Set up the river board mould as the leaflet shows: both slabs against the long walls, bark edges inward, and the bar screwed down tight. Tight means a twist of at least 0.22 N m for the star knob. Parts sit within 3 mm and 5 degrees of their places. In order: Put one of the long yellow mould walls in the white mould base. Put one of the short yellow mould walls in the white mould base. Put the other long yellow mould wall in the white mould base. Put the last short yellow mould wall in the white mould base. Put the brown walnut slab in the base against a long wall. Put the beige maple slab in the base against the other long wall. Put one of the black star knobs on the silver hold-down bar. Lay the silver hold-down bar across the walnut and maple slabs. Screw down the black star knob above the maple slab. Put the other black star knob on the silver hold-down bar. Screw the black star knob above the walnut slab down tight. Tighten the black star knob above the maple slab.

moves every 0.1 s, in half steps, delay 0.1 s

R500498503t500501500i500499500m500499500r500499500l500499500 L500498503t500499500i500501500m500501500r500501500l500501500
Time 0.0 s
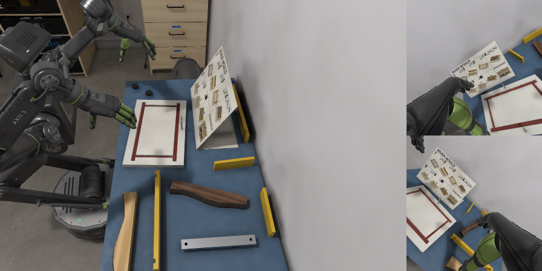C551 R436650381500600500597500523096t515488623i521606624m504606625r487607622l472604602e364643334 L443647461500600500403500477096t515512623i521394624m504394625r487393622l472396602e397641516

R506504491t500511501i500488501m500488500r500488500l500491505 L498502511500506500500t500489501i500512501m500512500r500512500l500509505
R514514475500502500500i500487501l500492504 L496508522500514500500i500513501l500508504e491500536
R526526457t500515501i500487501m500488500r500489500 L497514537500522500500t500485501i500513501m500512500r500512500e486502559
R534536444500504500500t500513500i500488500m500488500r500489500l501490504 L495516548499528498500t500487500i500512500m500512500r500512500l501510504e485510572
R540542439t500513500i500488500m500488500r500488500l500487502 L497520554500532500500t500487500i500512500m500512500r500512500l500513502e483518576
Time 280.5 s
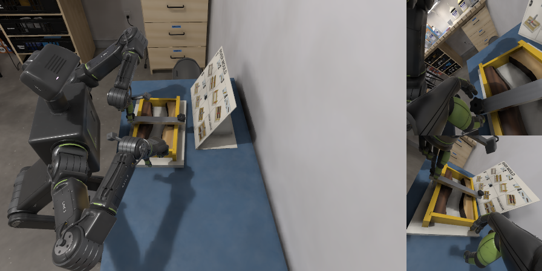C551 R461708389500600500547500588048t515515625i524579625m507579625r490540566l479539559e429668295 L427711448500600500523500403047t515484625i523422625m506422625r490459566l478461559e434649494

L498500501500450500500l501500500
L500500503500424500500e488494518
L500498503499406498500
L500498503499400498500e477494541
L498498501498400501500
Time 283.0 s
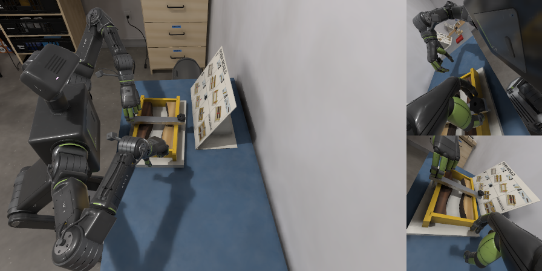C551 R461708389500600500547500588048t515515625i524579625m507579625r490540566l479539559e429668295 L427711448500600500477500597038t516480625i523426625m506427625r490460566l479461559e388651537

Lt499496500i500504500m500505500
Lt500496500i500499500m500505500
L500500503t500495500m500499500
Lt500499500i500501500m500501500
Lt500494499i500504500m500504499r500500499l500500499
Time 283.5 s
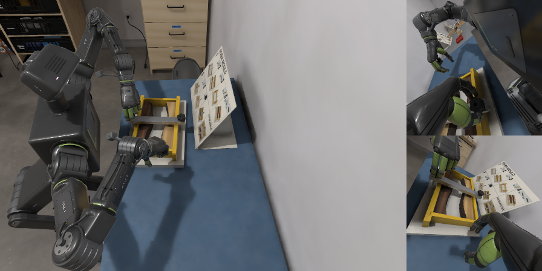C551 R461708389500600500547500588048t515515625i524579625m507579625r490540566l479539559e429668295 L427711448500600500477500597033t515476625i524426625m506429626r490460566l479461559e388651537

Lt501488497i499508499m500509497r500500497l500500497
Lt501484495i499509498m500511496
Lt501487497i499507499m500509497r500500497
Lt501489497r500500497l501500498
Ll501499498
Lr500500497l501499498
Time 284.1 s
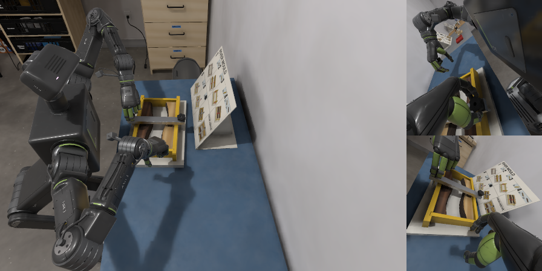C551 R461708389500600500547500588048t515515625i524579625m507579625r490540566l479539559e429668295 L427711448500600500478500597030t515474624i524429625m506430625r490460562l479461556e388651537

L500498503500504500500t501487497i499507499r500500497l500500498
L500500503500526500500t500489498i499506499l500500498e520508500
L500500503500552500500t500488498r500499497l500500498
L501500502501576502500t500487496i499507498m500510497l500499498
L501500502501592502500t500488497i499506499m500509498e583524475
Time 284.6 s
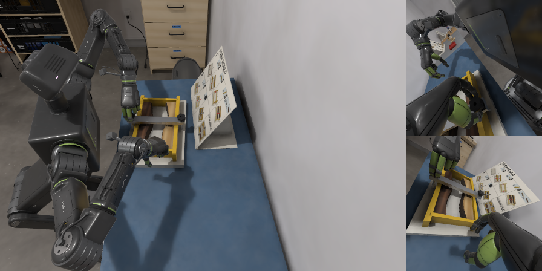C551 R461708389500600500547500588048t515515625i524579625m507579625r490540566l479539559e429668295 L427711448501600500498500600030t516474624i524429626m506430625r490460558l479460553e393653537

L498500501500600500500t500487496i499507498m500510497r499499499
L498500501500602500500t500485496i499508498l500499499e588512452
L498500501500602500500t500484496m500510497r500499499
L498500501500602500500t500488498i500504500m500507498r500498499e581506437
L497500502500602500500t500487497i500504499m500507498
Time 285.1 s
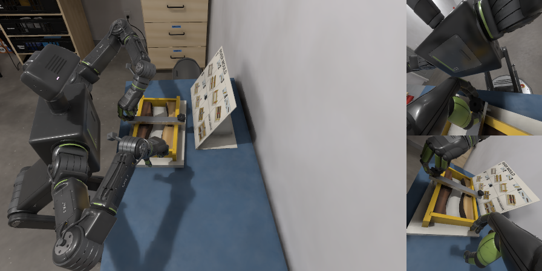C551 R461708389500600500547500588048t515515625i524579625m507579625r490540566l479539559e429668295 L427711448500600500579500562029t515475624i523430625m506431625r490458556l478458551e417659527

L497500502500602500500t500485496i499505499m500508497e563500430
L497500502500600500500t500483495i499506498m500509497
L497500502502600499500t500482495i499506499e547500432
L497500502502602499500e536492433
L496498501502602499500e513460436
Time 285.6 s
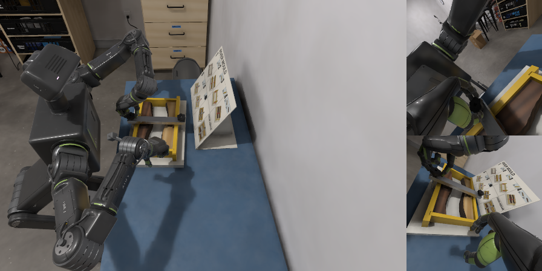C551 R461708389500600500547500588048t515515625i524579625m507579625r490540566l479539559e429668295 L427711448500600499595500470029t515475624i524431625m506432625r490457556l478458551e433660508

L495498503502600499500e498444442
L495500503502598499500e492450454
L495500503500580500500e496472471
L495498503499558498500e496480483
L496500505499530498500
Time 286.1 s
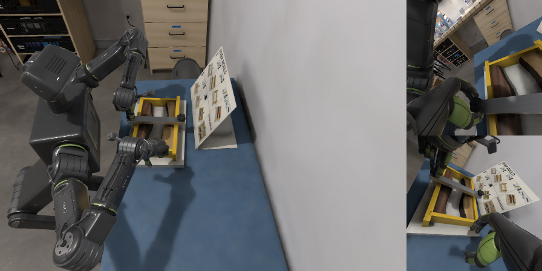C551 R461708389500600500547500588048t515515625i524579625m507579625r490540566l479539559e429668295 L427711448499600500531500405029t517475624i524431625m507432625r490457556l478458551e434649494

L496500505502510499500
hold
Lt497482496
L496498505499498498500t498487497i499504499m500506498
Lt499495499i500501499m500502499
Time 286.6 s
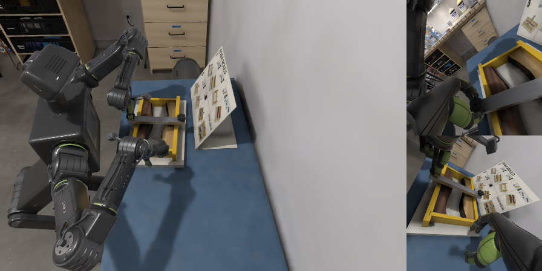C551 R461708389500600500547500588048t515515625i524579625m507579625r490540566l479539559e429668295 L427711448499600500522501402029t517476624i524431625m507432625r490457556l478458551e434649494

Lt500501500i500499500m500499500
Lt500503500i500497500m500497500
Lt500504500i500495500m500495500
L497500502t499507499i500490500m500491500r500502504l500502504
Lt498507499i500494500r500501503l500501503
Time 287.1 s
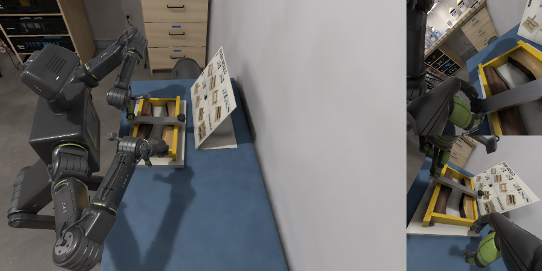C551 R461708389500600500547500588048t515515625i524579625m507579625r490540566l479539559e429668295 L427711448500600500522500402036t517479625i524428625m507429625r490457556l478458551e434649494

Lt499504500r500502507l501502506
Lt499501500r500500504l500501503
Lr500500504l500500503
Lr500500502l500500502
Lt500499500r500500502
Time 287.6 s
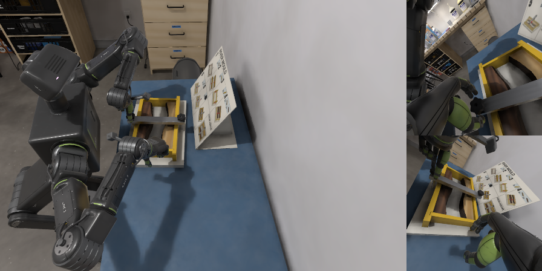C551 R461708389500600500547500588048t515515625i524579625m507579625r490540566l479539559e429668295 L427711448500600500522500403048t515485624i524422625m507422625r490459563l478460557e434649494

hold
Lr500500502l500500501
Lr500501501
L498498501500496500500r500501501
L498498501500474500500l501501501e494494502
L500500503500448500500
L500500503500424500500e487494519
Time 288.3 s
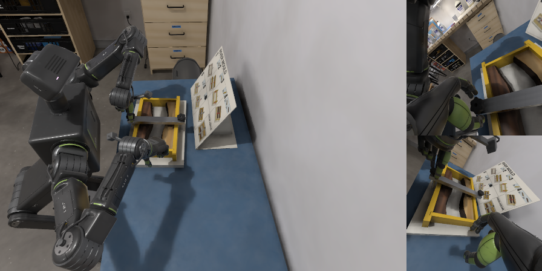C551 R461708389500600500547500588048t515515625i524579625m507579625r490540566l479539559e429668295 L427711448500600500536500407047t515484624i524422625m507422625r490460566l479461559e434648494

L498498501500408500500
L498498501500400500500e479494540
L500498503498398501500
L500498503499400498500e465496557
L500500503499400498500
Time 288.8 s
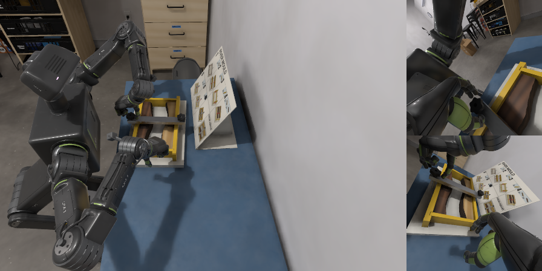C551 R461708389500600500547500588048t515515625i524579625m507579625r490540566l479539559e429668295 L427711448500600500596500471047t515484624i524422625m507422625r490460566l479461560e429647503

L498498501500400500500e464532577
L498498501498400501500e467558588
L498500504498400501500e453548585
L498500504500398500500e437532577
L498498501500398500500
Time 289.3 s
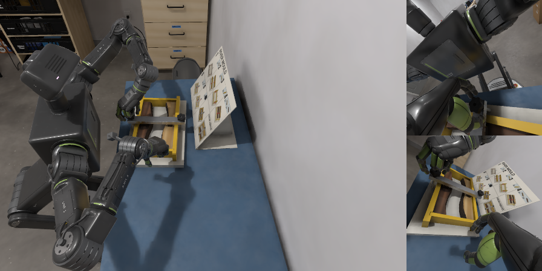C551 R461708389500600500547500588048t515515625i524579625m507579625r490540566l479539559e429668295 L427711448500600500572500569047t515484624i524422625m507422625r490460566l479461560e414657528

L497498500499400498500e412498553
L498498501499400498500
L497498502500402500500e410476525
L497496500500420500500
L499496498500444500500
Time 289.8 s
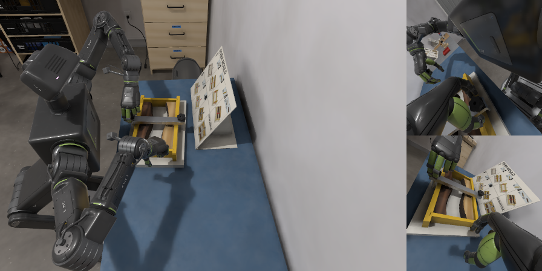C551 R461708389500600500547500588048t515515625i524579625m507579625r490540566l479539559e429668295 L427711448500600500496500600047t515484624i524422625m507422625r490460566l479461560e395654537

L500498500498470501500
hold
hold
hold
Lt500495500i500505500m500505500
hold
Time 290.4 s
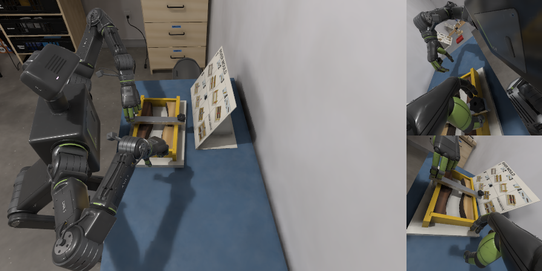C551 R461708389500600500547500588048t515515625i524579625m507579625r490540566l479539559e429668295 L427711448500600499477501597047t515484624i524422625m507422625r490460566l479461560e388651538

Lm500505500
Lt500497500i500504500m500505500
Lt499497500i500504500m500505500
Lt499497500i500501500m500505500
Lt500496500i500499500m499500500
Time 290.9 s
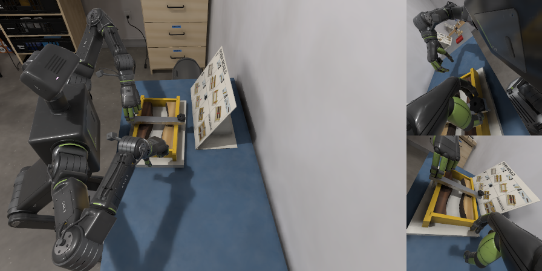C551 R461708389500600500547500588048t515515625i524579625m507579625r490540566l479539559e429668295 L427711448500600499478501597034t515478624i524428625m507429626r490460566l479461560e389651537

Lt500496500m500499500
Lt500501500i499500500m500502499
Lt500495499i499504499m500506498r500500499l500499499
Lt501490498i499507499m500509498r500500497l500500497
Lt501489498m500508498l501500497
Lr500500497l501500497
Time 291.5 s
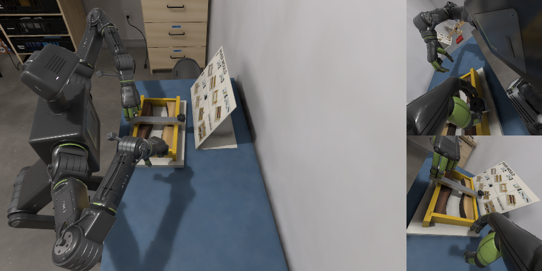C551 R461708389500600500547500588048t515515625i524579625m507579625r490540566l479539559e429668295 L427711448500600499478500597031t515475624i524428625m506430625r490460565l479461559e389651537

L500500503502504499500r500500497l501499497
L500500503502526499500e519506499
L500500503500552500500t500489497r500500497l500500498
L500500503500576500500t500488497i499506499m500508497r500500497l500500498e565528491
L500500503500592500500t500491498i499505499m500507498l500500498
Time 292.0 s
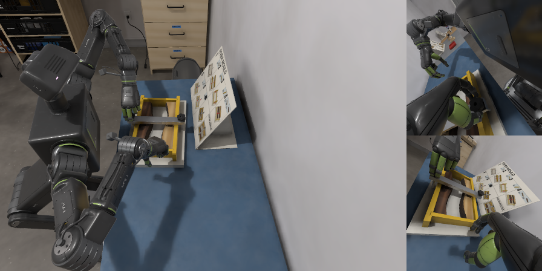C551 R460708389500600500547500588048t515515625i524579625m507579625r490540566l479539559e429668295 L427711448500600500497500600030t516475624i524429625m506430625r490460561l479460554e393653537

L498500501500600500500t500490497i499506499m500508497r500499498l500499498e592518464
L498500501500602500500t500488497m500509497r500499498
L498500501500602500500t500489497i500505499m500508497e586508441
L498500501500602500500t500490498i500504499m500506498r499499499l500499499
L496500501500602500500t500489497m500507498e573502430
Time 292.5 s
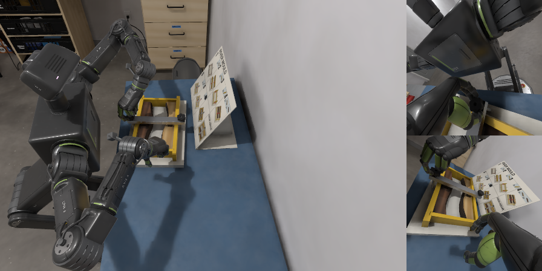C551 R461708389500600500547500588048t515515625i524579625m507579625r490540566l479539559e429668295 L427711448500600500579500562030t516475624i523430625m506431625r490459557l479459552e416658527

L497500502502602499500t500486497i499505499r499499499
L497500502502602499500t500484496m500508498r500498499e556500428
L497500502502600499500
L497500502502600499500e537496434
L497498502502602499500e512458435
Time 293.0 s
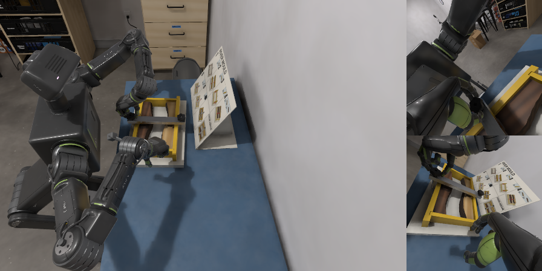C551 R461708389500600500547500588048t515515625i524579625m507579625r490540566l479539559e429668295 L427711448500600499592500461030t516476624i523431625m507432625r490457556l478459551e435659505

L497498502502602499500e497442441
L497498502502598499500t499487497i500503500m500506498e493450453
L497500502500580500500t499485496i500504499m499507497e496472471
L496500505500556500500t499484496i499505499
L496498505499530498500i499505499
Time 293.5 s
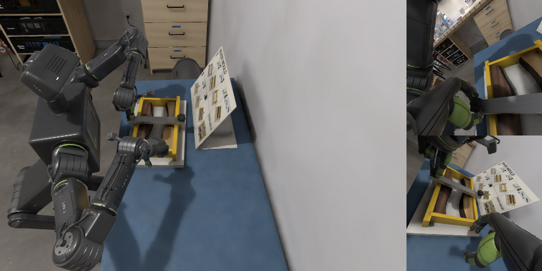C551 R461708389500600500547500588048t515515625i524579625m507579625r490540566l479539559e429668295 L427711448499600500531500405029t516476624i524431625m506432625r490457556l478459551e435650494

hold
hold
L497500502500500500500t499487497i500503499m500505498
Lt499496500i500501500m500502500
Lt500501500i500499500m500499500
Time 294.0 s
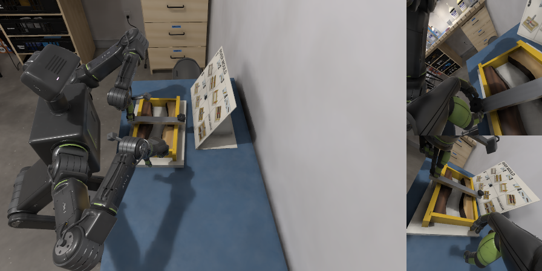C551 R461708389500600500547500588048t515515625i524579625m507579625r490540566l479539559e429668295 L428711448500600500522500402030t516476624i524431625m506432625r490457556l478459551e435650494

Lt500503500i500497500m500497500
Lt500505500i500495500m500495500
Lt499507500i500492500m500491500r500502503l500500503
Lt499507500i500495500m500493500r500502506l500501503
L500498503t499503500i500497500r500501504l501502506
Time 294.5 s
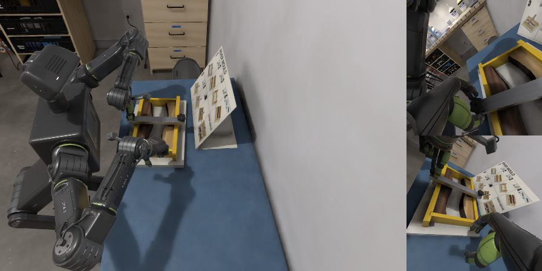C551 R461708389500600500547500588048t515515625i524579625m507579625r490540566l479539559e429668295 L427711448500600500522500402043t516483624i524424625m506425625r490458558l478459552e435650494

Lr500500502l500501504
Lm501500500r500500502l500500503
Ll500500502
Lr500500502
Lr500500502
Lr500500502l500500501
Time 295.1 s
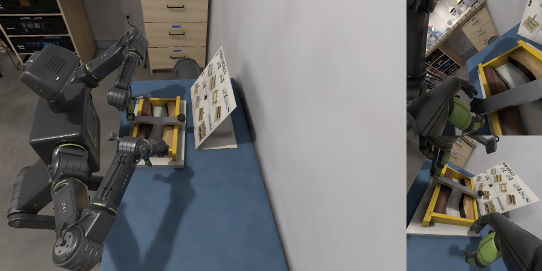C551 R461708389500600500547500588048t515515625i524579625m507579625r490540566l479539559e429668295 L427711448500600500522500403047t515485624i524423625m507422625r490459563l478460558e435650494

Lr500500502
L498498501500496500500
L498498501500474500500r500501501l501501501
L500500503500448500500r500501501e493492507
L500500503500424500500
L498498501500406500500e482494530
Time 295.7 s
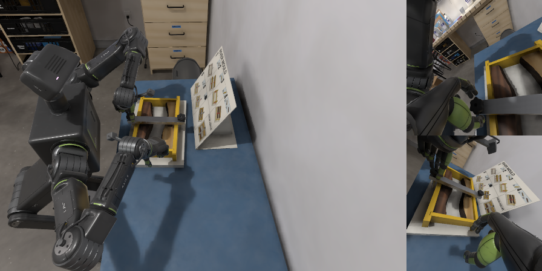C551 R461708389500600500547500588048t515515625i524579625m507579625r490540566l479539559e429668295 L427711448500600500548500412047t515485624i524423625m507422625r490460566l479461560e434650495

L498498504500400500500
L498498504500400500500e472496550
L498498501500400500500
L498498501499400498500e460500561
L498500501499400498500e461530577
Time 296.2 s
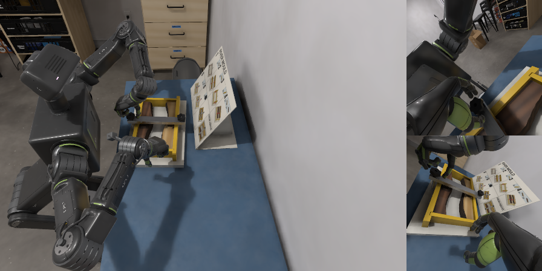C551 R461708389500600500547500588048t515515625i524579625m507579625r490540566l479539559e429668295 L427711448500600500599500489047t515484624i524423625m507422625r490460566l479461560e428649507

L497500502500400500500e460546585
L498500504498398501500e448542582
L500498503499398498500
L497498502500400500500
L496498501500400500500e410488550
